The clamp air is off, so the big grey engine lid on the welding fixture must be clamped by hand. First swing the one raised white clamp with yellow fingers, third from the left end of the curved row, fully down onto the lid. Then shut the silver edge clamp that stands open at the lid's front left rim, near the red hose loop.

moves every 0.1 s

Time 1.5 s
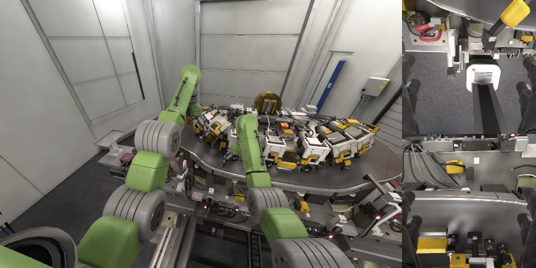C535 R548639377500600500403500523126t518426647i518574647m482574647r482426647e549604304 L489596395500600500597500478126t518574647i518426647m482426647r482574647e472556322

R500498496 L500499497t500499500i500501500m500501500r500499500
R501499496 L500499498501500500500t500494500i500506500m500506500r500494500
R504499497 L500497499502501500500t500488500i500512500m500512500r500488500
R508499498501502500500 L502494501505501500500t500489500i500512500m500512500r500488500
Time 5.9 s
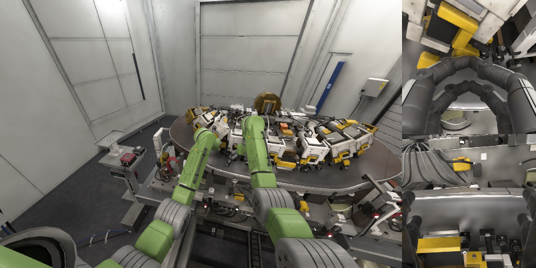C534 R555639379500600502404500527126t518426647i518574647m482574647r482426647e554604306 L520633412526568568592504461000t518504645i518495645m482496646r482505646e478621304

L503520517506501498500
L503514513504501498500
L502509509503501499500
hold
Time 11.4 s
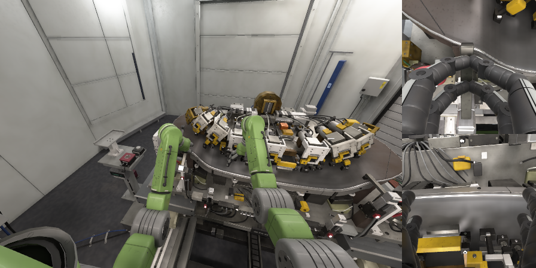C535 R555640378500600502404500527126t518426647i518574647m482574647r482426647e553605305 L479628400514579559597500477000t519505646i518495645m482495645r482505645e462621299

L508513534496500501500t500485492i500520489m500521489r500479489
L507515529497500501500t500482491i500524487m500525487r500475487
L506515523498500501500t500480489i500527484m500528484r500472484
L505513516498500501500t500477487i500530481m500531480r500469481
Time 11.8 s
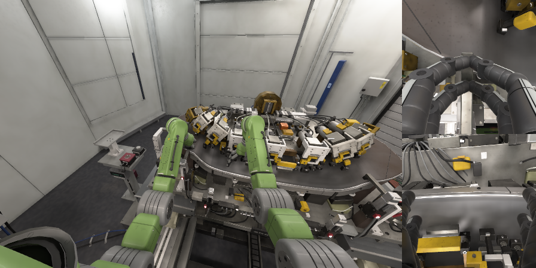C535 R555640378500600502404500527126t518426647i518574647m482574647r482426647e553605305 L482633412513583554597500477000t519505646i518495645m482495646r482505646e464614309

L503509510t500475485i500533478m500534477r500466477
L501503504
Lt500482489i500525485m500526483r500474484
Lt500489494i500516492m500517491r500483491
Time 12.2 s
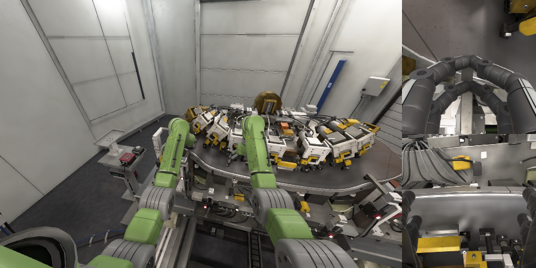C535 R555640378500600502404500527126t518426647i518574647m482574647r482426647e553605304 L483636415513584553597500477000t519504646i518495645m482496646r482505646e464613310

Lt500496498i500506498m500507497r500494497
L501498498t500500499i500499500m500501499r500499499
L500493497t500516505i500484506m500485505r500515505
L499484493t500545507i500453507m500454506r500547506
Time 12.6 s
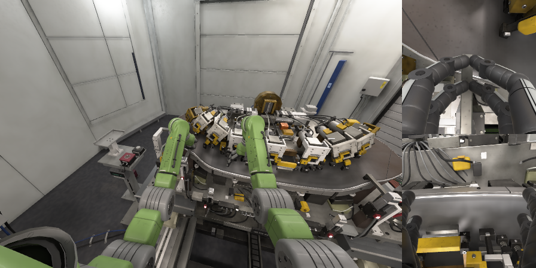C535 R555640378500600502404500527126t518426647i518574647m482574647r482426647e553605304 L483635415513584553597500477002t519509647i518491647m482492647r482508647e464613310

L497473486t500563501i500438502m500434501r500565501
L496464479t500551495i500446495m500444495r500555495
L494462473t500529493i500469493m500468493e498491496
L493462470m500489496r500511496e498492495
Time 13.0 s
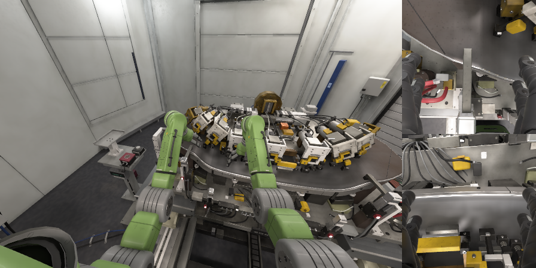C535 R555640378500600502404500527126t518426647i518574647m482574647r482426647e553605304 L481622407513583554597500477126t519572648i518429648m482428648r482572648e464610308

L493465469499500500500t500503499e497493495
L493469469i500499500e497491493
L494477475t500499500r500499500
L496485483i500501500
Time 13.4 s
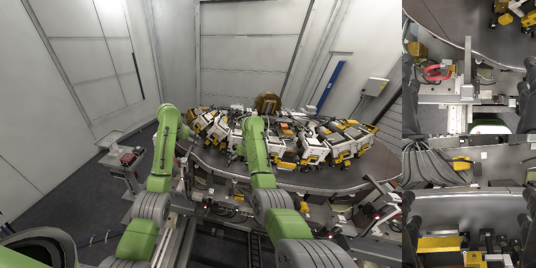C535 R555641378500600502404500527126t518426647i518574647m482574647r482426647e553605304 L478610396513583554597500477126t519575647i518424647m482425647r482575647e463609304

L498493491t500499500m500501500
L500497496
hold
hold
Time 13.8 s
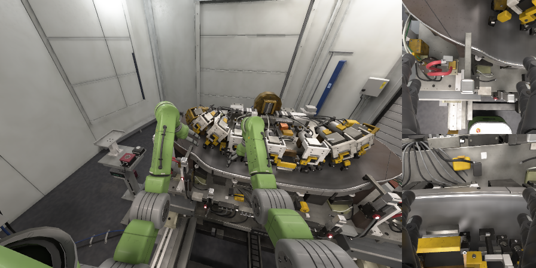C535 R555641378500600502404500527126t518426647i518574647m482574647r482426647e553605304 L478608394513584553597500477126t519574647i518426647m482426647r482574647e462608303

hold
L500499498
hold
hold
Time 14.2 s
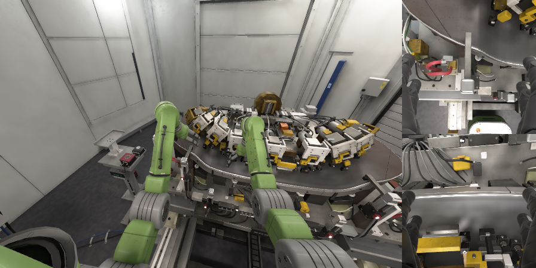C535 R555641378500600502404500527126t518426647i518574647m482574647r482426647e553605304 L478608393513584553597500477126t519574647i518426647m482426647r482574647e462608303

hold
hold
hold
hold
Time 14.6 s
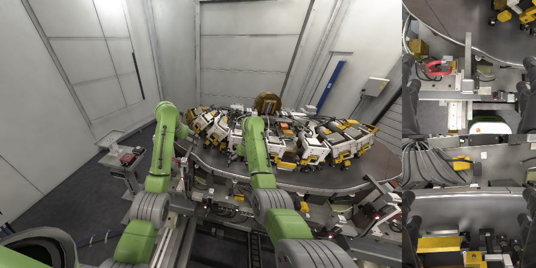C535 R555641378500600502404500527126t518426647i518574647m482574647r482426647e553605304 L478608394513584553597500477126t519574647i518426647m482426647r482574647e462608303

done
